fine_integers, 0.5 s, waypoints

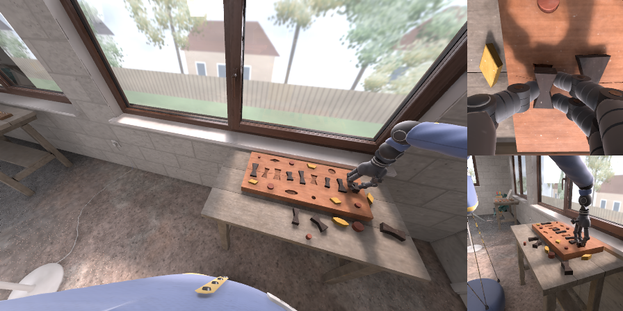R 790 -476 76, 1 0 -100, 6 100 0, 13, tips 0 -17 176, 15 18 178, -15 19 178. Base. Camera 135 16 792, 68 21 -71, 29 -96 -1
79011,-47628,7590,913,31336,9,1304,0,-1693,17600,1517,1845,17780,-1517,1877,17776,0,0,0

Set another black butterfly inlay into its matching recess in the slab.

78636,-48051,7082,1009,30581,274,0,0,-356,17017,1517,803,17386,-1517,791,17364,-1,0,3
